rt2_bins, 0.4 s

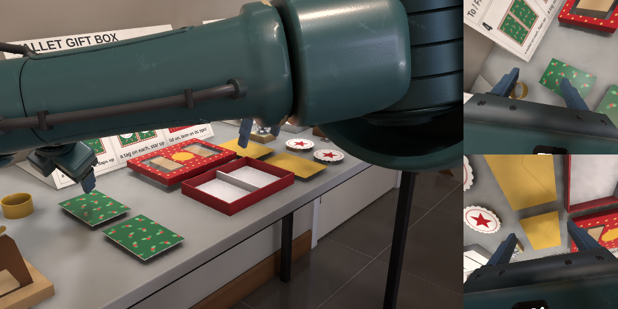R 540 -213 52, 27 1 -96, 2 100 1, 97. L 613 201 82, 58 -39 -71, -81 -31 -50, 80. Base. Camera -86 539 398, 64 -67 -37, -73 -69 -1

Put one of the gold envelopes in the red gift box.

0 128 128 125 128 128 128 42 127 128 128 131 128 124 70 128 128 128
